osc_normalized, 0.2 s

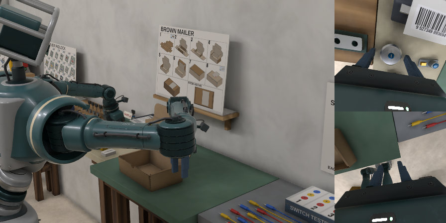R 399 -271 141, 0 0 -100, -6 -100 0, 40. L 623 426 21, 24 -1 -97, -7 -100 0, 80. Base. Camera -481 -1338 768, 59 75 -30, 78 -62 -2

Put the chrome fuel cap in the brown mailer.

[0.000, 0.000, 0.000, 0.000, 0.000, 0.000, 0.28, 0.002, 0.003, -0.005, 0.000, 0.000, 0.000, -0.46, 0.000, 0.000, 0.000]
